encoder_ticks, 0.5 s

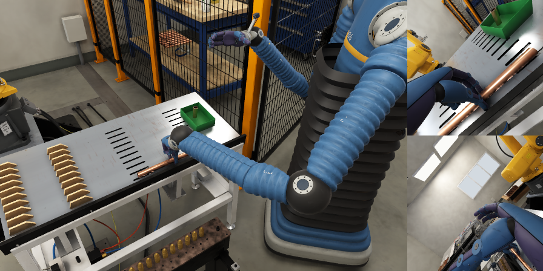R joints 9 8 -13 131 -117 48 -117, 536 31 699, -9 98 16, 100 8 4, 116, tips 15 -27 139, 23 111 142, 6 111 142, -11 111 137. L joints 38 48 -55 93 -112 42 164, 726 265 262, 6 -7 -100, -68 73 -9, 24, tips 14 -23 145, 24 -62 142, 7 -61 143, -9 -36 57. Torso joints 425. Camera 415 1202 1151, 15 -77 -62, -98 -19 0
2153,2142,1895,3544,721,2594,714,116,15,-27,139,23,111,142,6,111,142,-11,111,137,2475,2593,1423,3103,774,2530,3912,24,14,-23,145,24,-62,142,7,-61,143,-9,-36,57,425

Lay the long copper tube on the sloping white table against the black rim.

2153,2142,1895,3544,720,2594,714,116,15,-27,139,23,111,142,6,111,142,-11,111,137,2479,2597,1421,3109,775,2532,3917,30,14,-20,145,24,-65,142,7,-65,142,-9,-34,61,425
